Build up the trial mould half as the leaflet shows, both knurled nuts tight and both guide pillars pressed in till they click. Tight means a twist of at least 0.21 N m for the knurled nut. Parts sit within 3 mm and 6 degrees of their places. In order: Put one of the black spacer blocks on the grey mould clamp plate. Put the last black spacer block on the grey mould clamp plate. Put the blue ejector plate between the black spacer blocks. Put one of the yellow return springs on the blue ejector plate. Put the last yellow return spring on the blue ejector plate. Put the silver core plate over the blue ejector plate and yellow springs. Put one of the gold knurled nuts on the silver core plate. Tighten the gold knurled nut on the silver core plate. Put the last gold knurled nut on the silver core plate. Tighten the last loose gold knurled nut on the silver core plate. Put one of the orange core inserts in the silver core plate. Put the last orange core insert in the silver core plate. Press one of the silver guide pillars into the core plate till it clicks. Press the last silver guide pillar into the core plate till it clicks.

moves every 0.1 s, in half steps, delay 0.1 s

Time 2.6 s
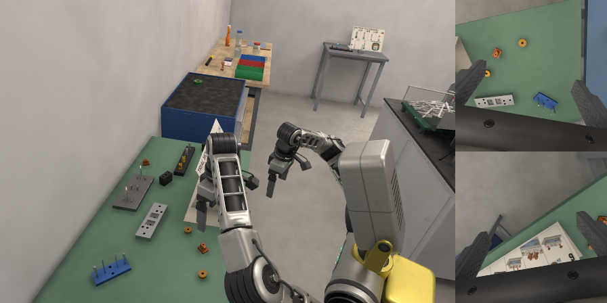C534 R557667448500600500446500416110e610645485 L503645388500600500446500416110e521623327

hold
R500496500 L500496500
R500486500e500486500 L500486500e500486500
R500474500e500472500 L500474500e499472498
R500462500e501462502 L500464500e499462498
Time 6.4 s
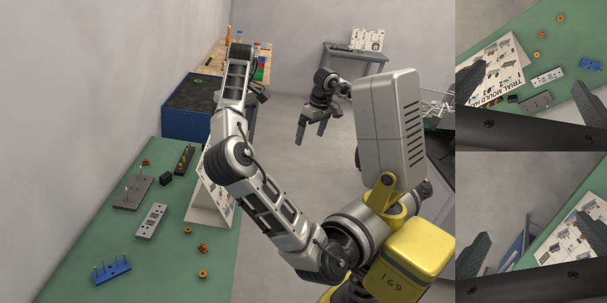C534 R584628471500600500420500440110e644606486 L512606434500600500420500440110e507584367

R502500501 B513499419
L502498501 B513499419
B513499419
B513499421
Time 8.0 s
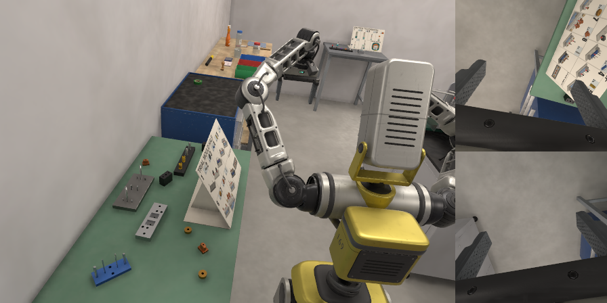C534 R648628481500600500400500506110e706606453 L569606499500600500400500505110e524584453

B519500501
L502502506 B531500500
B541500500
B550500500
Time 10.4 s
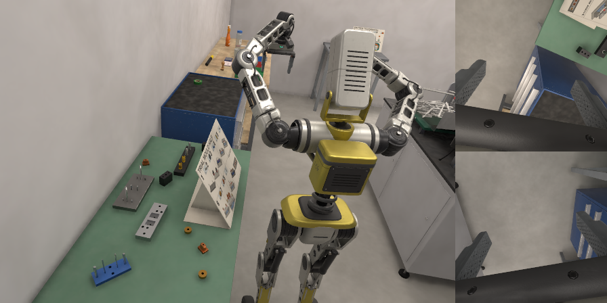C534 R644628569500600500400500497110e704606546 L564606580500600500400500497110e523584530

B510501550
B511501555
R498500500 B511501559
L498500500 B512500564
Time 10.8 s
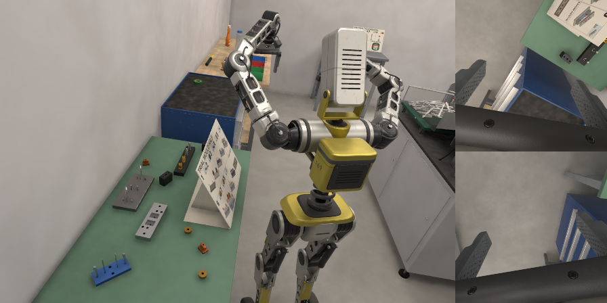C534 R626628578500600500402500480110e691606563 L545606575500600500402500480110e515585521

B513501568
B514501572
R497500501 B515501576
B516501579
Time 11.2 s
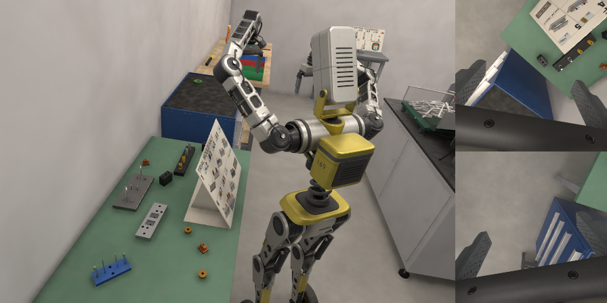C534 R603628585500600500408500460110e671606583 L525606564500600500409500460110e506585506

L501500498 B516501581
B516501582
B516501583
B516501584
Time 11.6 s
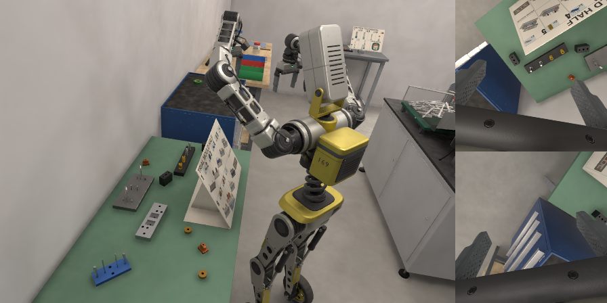C534 R575628586500600500421500439110e641606601 L504606547500600500421500438110e501585486

B517502585
B517502585
B516501584
B516501583
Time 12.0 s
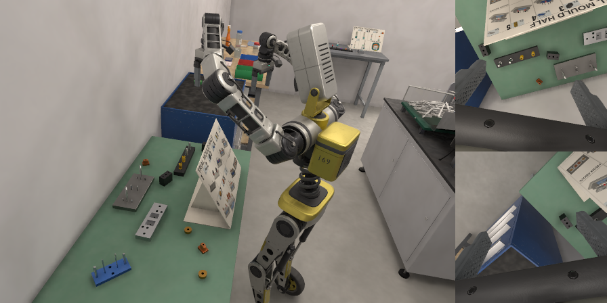C534 R546628580500600500439500420110e606606612 L487606524500600500440500420110e500585464

B516501581
B515501579
B515501576
B514501572
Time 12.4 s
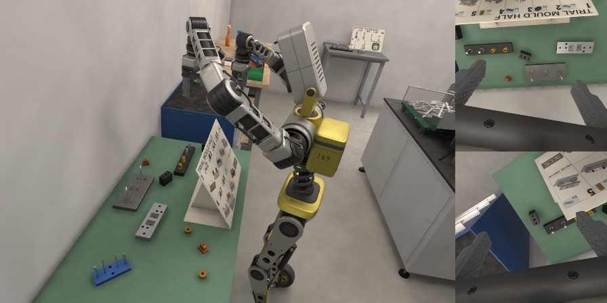C534 R524628570500600500458500409110e572606613 L479606503500600500458500409110e505585444

B513501568
B512501565
B512501561
B511500555
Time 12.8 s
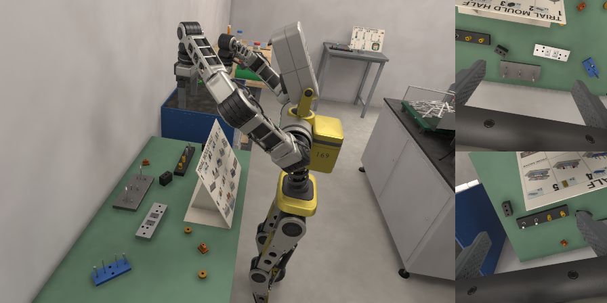C534 R503628553500600500480500402110e543606608 L475606478500600500480500402110e513585428

B510500550
L500500502 B509500544
L500500502 B508500539
B506500533
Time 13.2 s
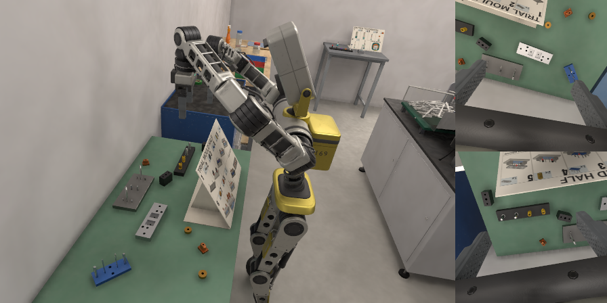C534 R492628541500600500495500400110e522606600 L475606462500600500495500400110e520585418

R502500502 B505501526
B504501519
B503500513
R500500502 L498500502 B501499507
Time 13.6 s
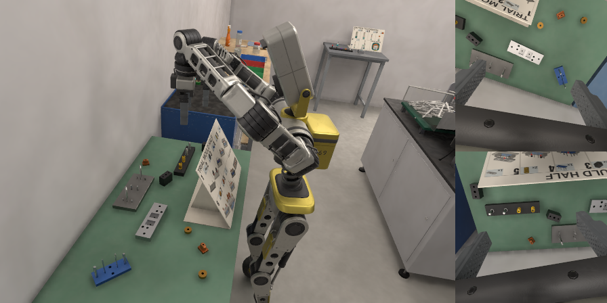C534 R488628534500600500501500400110e512606594 L476606454500600500502500400110e525585413

hold
hold
hold
hold
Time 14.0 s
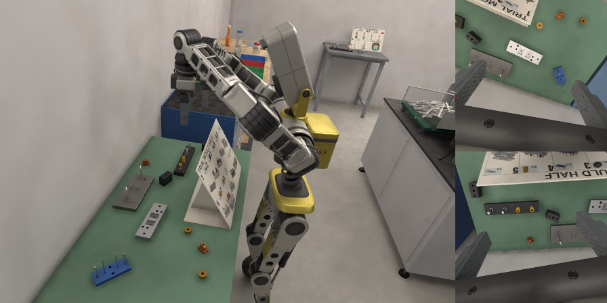C534 R488628534500600500503500400110e511606594 L476606454500600500503500400110e525585413

L500500500
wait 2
R500502502500500500460
R501516518500502502460e513502520
R501532536500504504462e530500543
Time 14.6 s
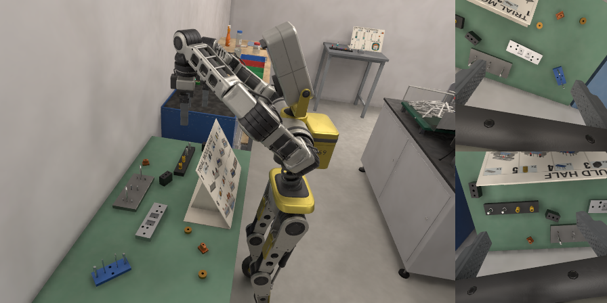C534 R487628534500600500503500400098e511606594 L476606454500600500503500400110e525585413

R502550556500506508500e548502562
R504564570500508510500e561510574
R503570578500510510500e561528574
R503570578500510508500e558544568
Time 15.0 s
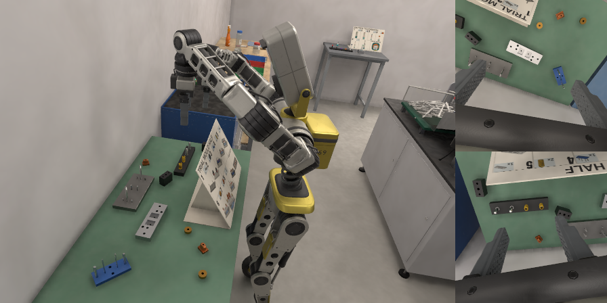C534 R488638545495600500498500400060e520607606 L476606454500600500503500400110e525585413

R503574578502510508500e560550562
R503574578502510510500
R505572578502510510500
R507572580502510510500
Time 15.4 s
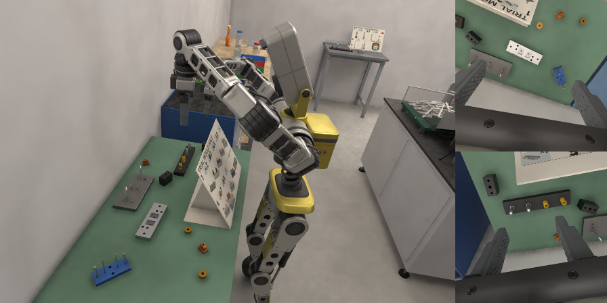C534 R489654562488599501490500400060e534617620 L476606454500600500503500400110e525585413

R505574580502510510500
R503574578502510510500
R503580572502510510500
R506586560502510508500
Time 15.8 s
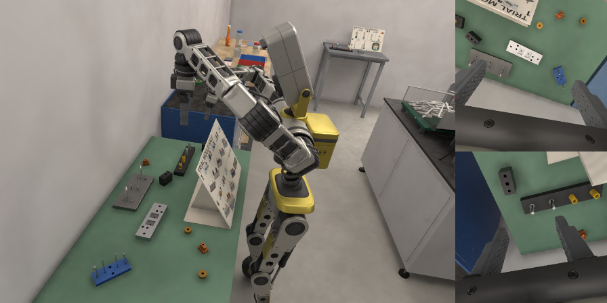C534 R490670579480598503483500401060e551628628 L476606454500600500503500400110e525585413

R506586544502506506500
R503586530
R501588516
R500588506
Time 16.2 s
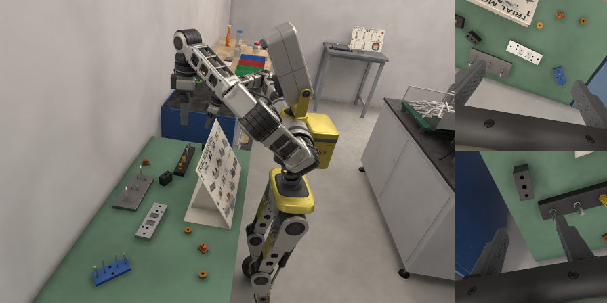C534 R491689590476597505479500402060e562633630 L476606454500600500503500400110e525585413

R500586500
R500580498
R500558500
R502536500
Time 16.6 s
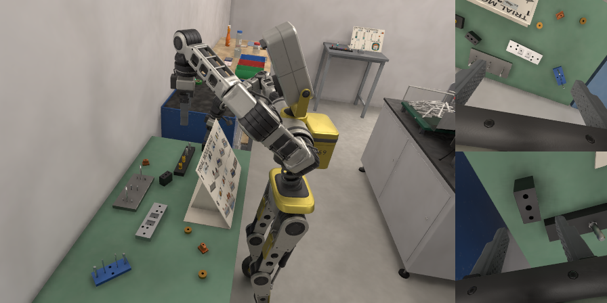C534 R491708590476597505479500402060e559635630 L476606454500600500503500400110e525585413

R502516500
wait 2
R500500500
hold
R500508500500502500500
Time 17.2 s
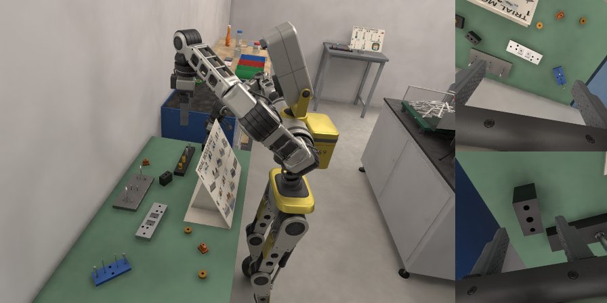C534 R491713590476597505479500402060e558636630 L476606454500600500503500400110e525585413

R500522500
R502532498500502500500
R502532498
R502526500
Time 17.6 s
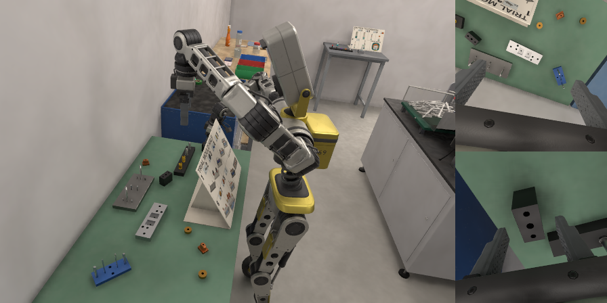C534 R491717590476597506477500403060e556636630 L476606454500600500503500400110e525585413

R502520500
R500514500
hold
hold
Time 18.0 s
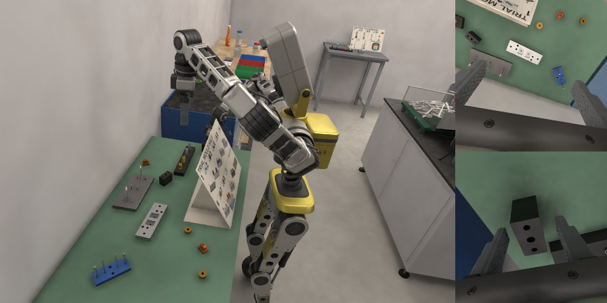C534 R492722590476597506477500403060e554637629 L476606454500600500503500400110e525585413

R500500500500500500460
R500500500500500500460
R500500500500500500460
R500500498500500500490
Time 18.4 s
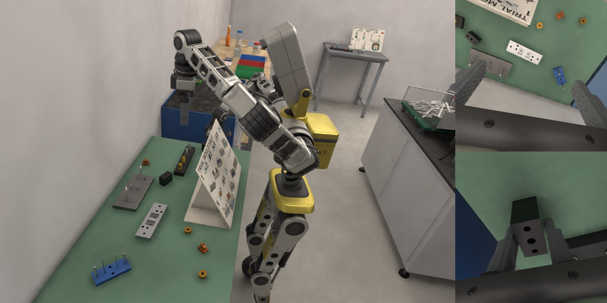C534 R492722590476597506477500403029e554637629 L476606454500600500503500400110e525585413

R500500498500500500490
R500500498500500500490
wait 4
R500476500
R502452500
R500436500
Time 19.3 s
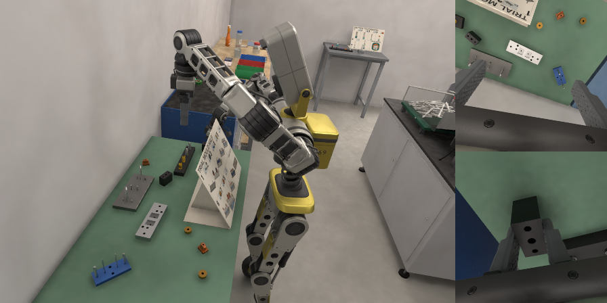C534 R492721590477597506477500403030e555637629 L476606454500600500503500400110e525585413

R500436500
R498458500
hold
hold
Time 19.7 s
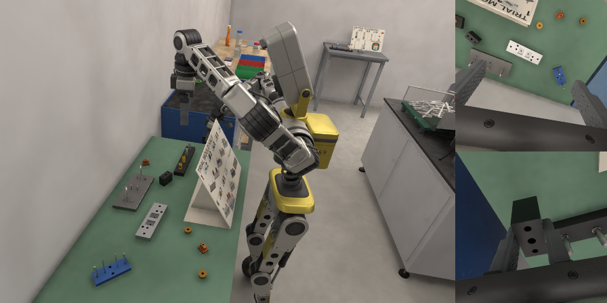C534 R492709590476597506477500403030e559635630 L476606454500600500503500400110e525585413

hold
hold
R500472500
R498446498
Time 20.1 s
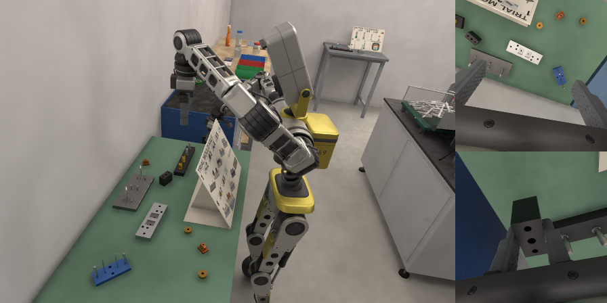C534 R492709590477597506477500403030e559635630 L476606454500600500503500400110e525585413

R492418492
R489402484
R479398473
R467406463e448478490 Le500500500
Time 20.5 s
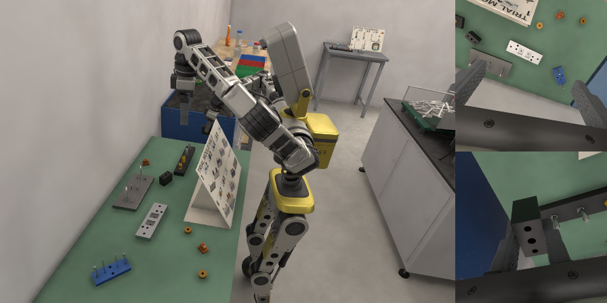C534 R490691588476597506477500403030e560634630 L476606454500600500503500400110e525585413

R456418450
R446430440500498500500
R440450430
R437464424500496502500
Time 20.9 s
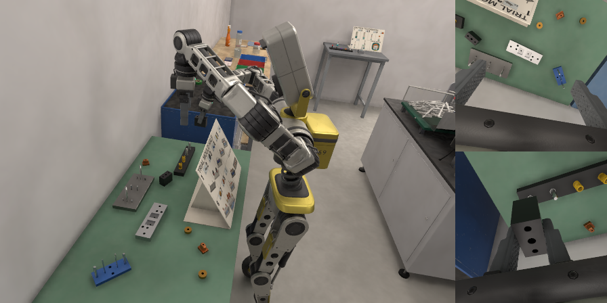C534 R480675577477597505478500402030e545628627 L476606454500600500503500400110e525585413

R433478422
R431486422
R429494421500498500500e418480433
R429498419500496502500e425482427
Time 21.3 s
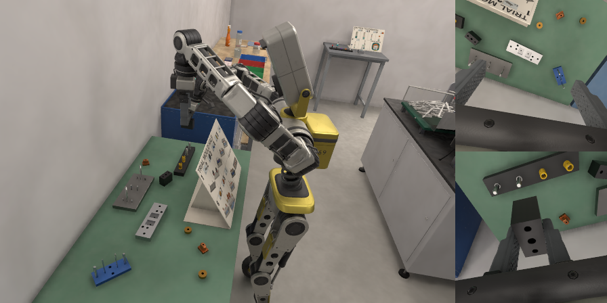C534 R465671560477597505480500402030e525623615 L476606454500600500503500400110e525585413

R431498420500496502500
R431498420
R431498420500496502500
R429498419
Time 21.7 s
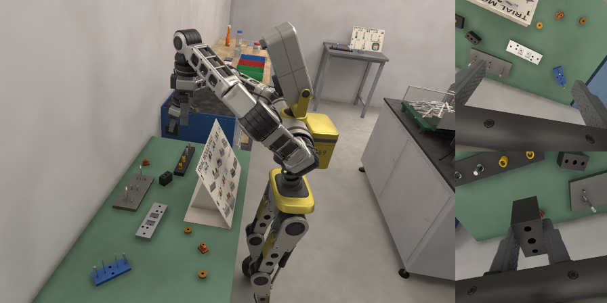C534 R449672542477597505482501402030e509621599 L476606454500600500503500400110e525585413

R429496419500498502500
R429498421500498502500
R431508424500496502500
R434520430
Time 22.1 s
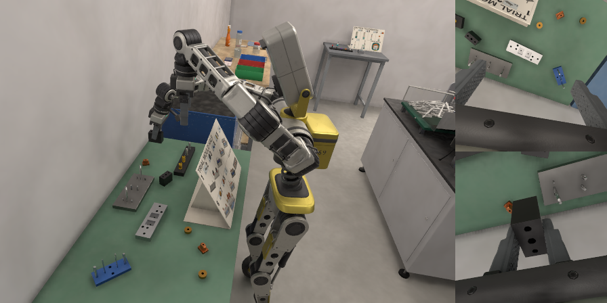C534 R434672525477597504484501401030e498622577 L476606454500600500503500400110e525585413

R450540448500498502500
R467552469
R483550485
R494536496
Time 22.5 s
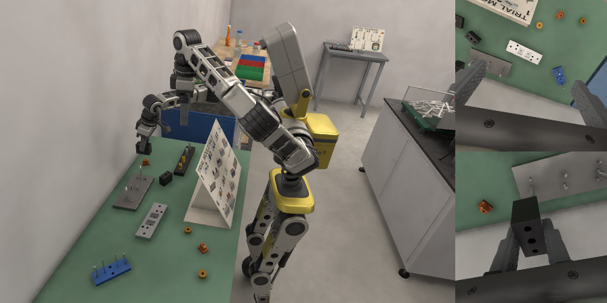C534 R425682514477597504485500401030e494627558 L476606454500600500503500400110e525585413

R500518502
hold
hold
hold
hold
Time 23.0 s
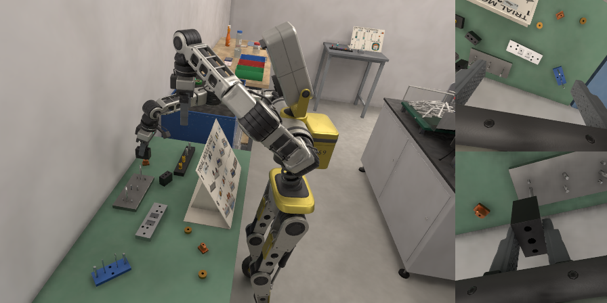C534 R424686514476597504485500401030e494630557 L476606454500600500503500400110e525585413

hold
R500494502
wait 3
B503500500
B510500500
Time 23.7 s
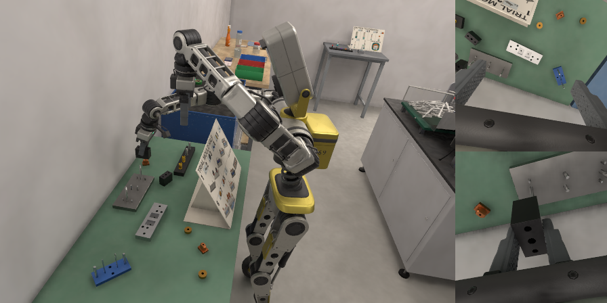C534 R424686515476597504485500401030e494630557 L476606454500600500503500400110e525585413

B515500501
B512500501
hold
hold
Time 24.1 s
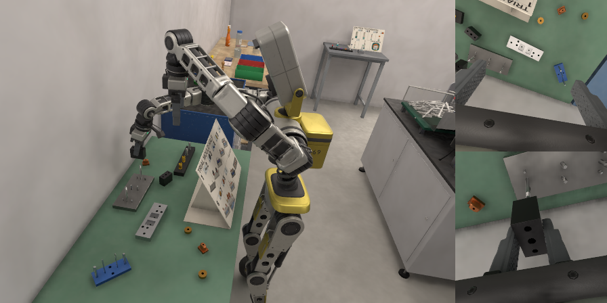C534 R418686514477597504485501401030e489630557 L470607453500600500503500400110e521585412

hold
hold
hold
hold
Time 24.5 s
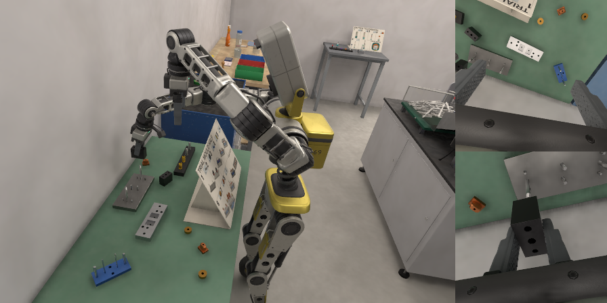C534 R420686514476597504485500401030e489630557 L472606453500600500503500400110e521585413

hold
hold
hold
hold
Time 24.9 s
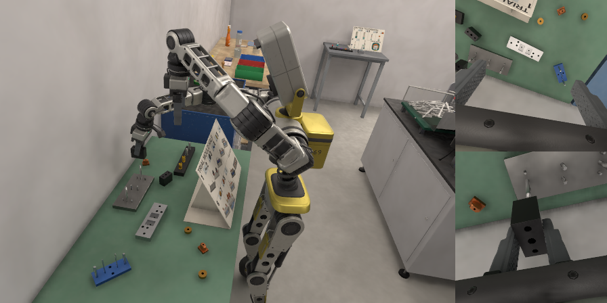C534 R420686514476597504485500401030e489630557 L471606453500600500503500400110e521585412

Re500488498
Re502478498
Re502474496
Re502470492
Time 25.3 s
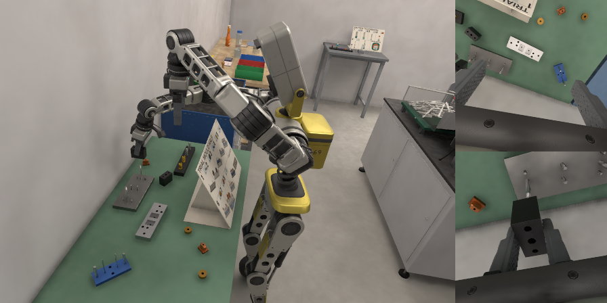C534 R419686514476597504485500401030e490628556 L471606453500600500503500400110e521585413

Re502472490
hold
hold
hold
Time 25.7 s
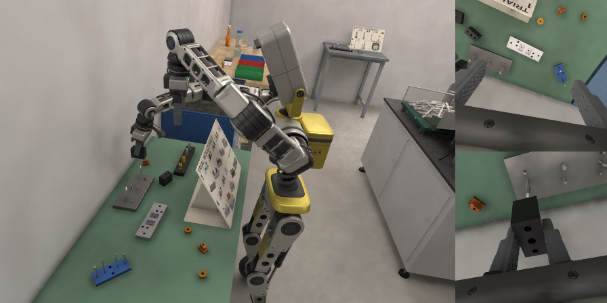C534 R420686514476597504485501401030e490623555 L471606453500600500503500400110e521585413

R504514500
R504530498
R504538500
R502532500
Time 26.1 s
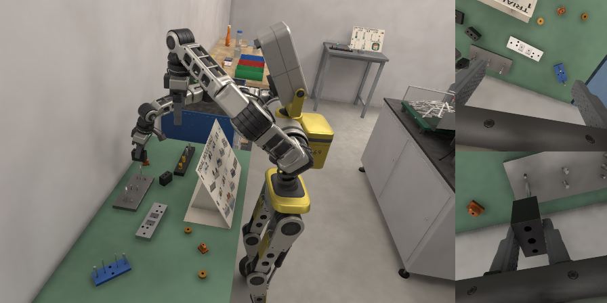C534 R420691514476597504485501401030e490625555 L471606453500600500503500400110e521585413

R502524500
R502512500
R500506500
hold
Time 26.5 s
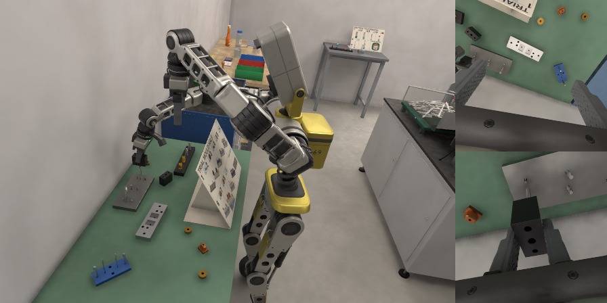C534 R420696514476597504485500401030e490628555 L471606453500600500503500400110e521585413

R500500500
hold
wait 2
R502498498
R502504498
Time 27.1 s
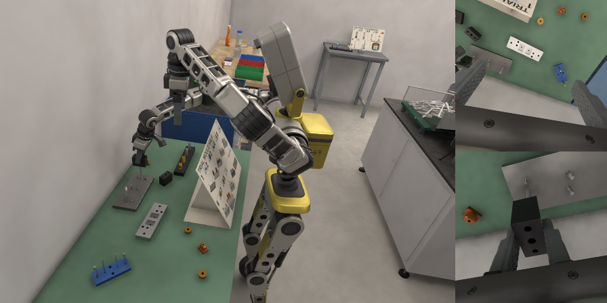C534 R420697514476597504485500401030e490629555 L471606453500600500503500400110e521585413

R502510500
R500512500
R500520500
R500528500
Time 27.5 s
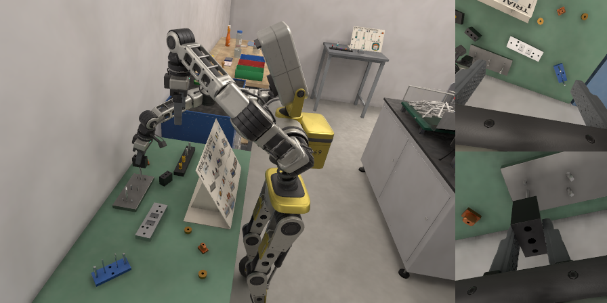C534 R420698514476597504485500401030e489629555 L472606453500600500503500400110e521585413

R500530500
hold
hold
R500518500498498498500
R500508500
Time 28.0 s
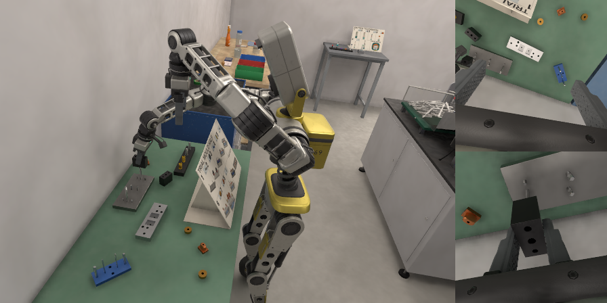C534 R420698514475597504485501401030e490630554 L472606453499600500503500400110e521585412

R500498500
R500482500
R500476500
hold
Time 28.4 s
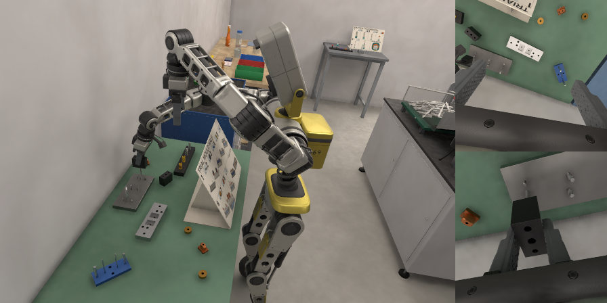C534 R420697514476597503486500401030e489629555 L471606453500600500503500400110e521585413

hold
hold
R502500500
R500502500502502500500
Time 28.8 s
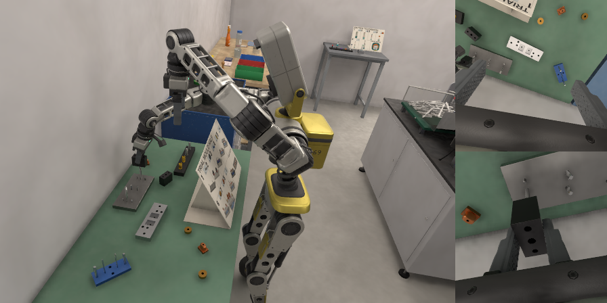C534 R420696514476597503486500401030e490629555 L471606453500600500503500400110e521585413

R500508500
R500510500500500500500
R500516500
R500518500
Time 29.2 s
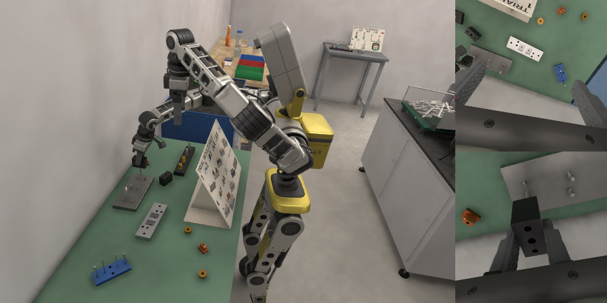C534 R420698514476597504485501401030e489630554 L471606453500600500503500400110e521585413

R502514498
hold
hold
hold
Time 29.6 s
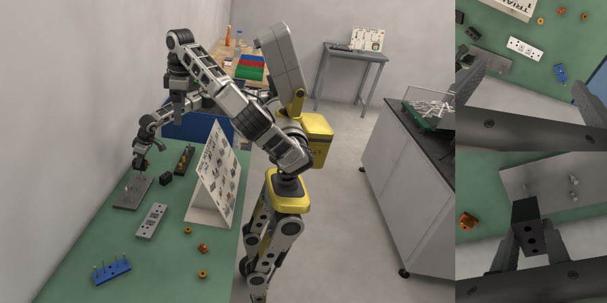C534 R420702514476597504485500401030e489632554 L471606453500600500503500400110e521585413

hold
R500518500
R500540498
R502552498
R500546500
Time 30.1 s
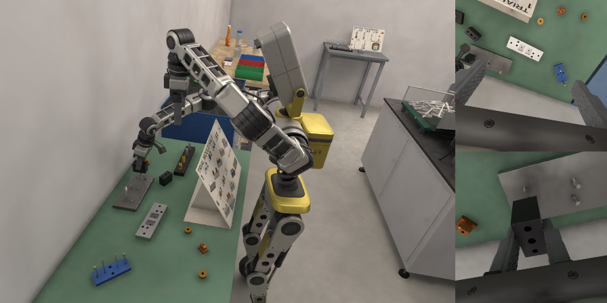C534 R420707514476597504485500401030e489635553 L471606453500600500503500400110e521585413

R502536500
R500522498
R500514500
R502514500
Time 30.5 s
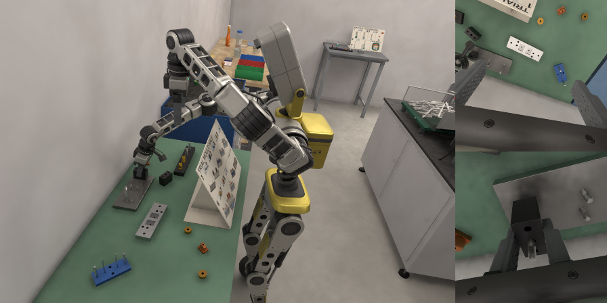C534 R420715514476597504485500401030e490640551 L471606453500600500503500400110e521585413

R500508500
hold
R500498500
hold
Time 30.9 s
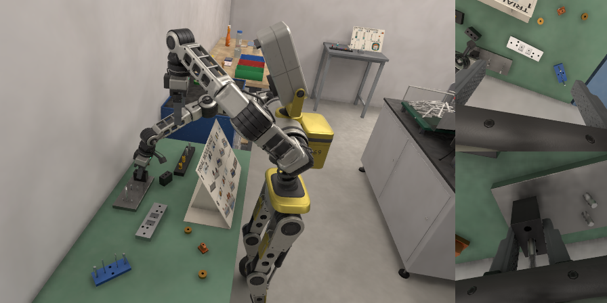C534 R420718514476597504486500401030e490642550 L471606453500600500503500400110e521585413

R500502500500500500514
R500502500500500500512
hold
hold
R502496500
